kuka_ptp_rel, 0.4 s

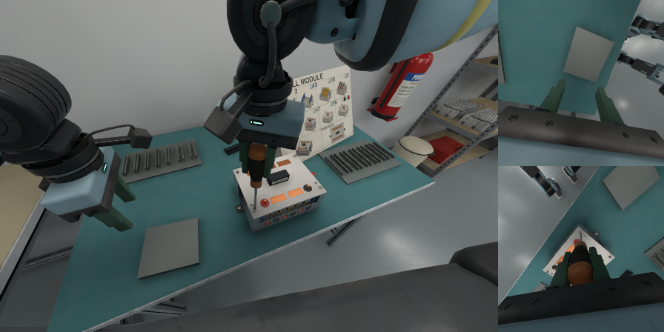R joints 155 23 -106 111 -54 79 104, 384 -57 255, -2 2 -100, 42 91 1, 29. L joints 123 50 -79 128 105 -100 2, 372 195 193, -1 0 -100, -98 -21 1, 52. Torso joints 420. Base. Head -9 47. Camera 186 -12 478, 67 -10 -73, -15 -99 0

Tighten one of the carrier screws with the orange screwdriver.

R: PTP_REL {A1 -7.08, A2 0.82, A3 7.89, A4 -0.76, A5 -4.39, A6 7.08, A7 -45.96}
R: GRIP(0.0)
L: PTP_REL {A1 0.07, A2 0.00, A3 0.05, A4 -0.03, A5 0.06, A6 -0.05, A7 -0.01}
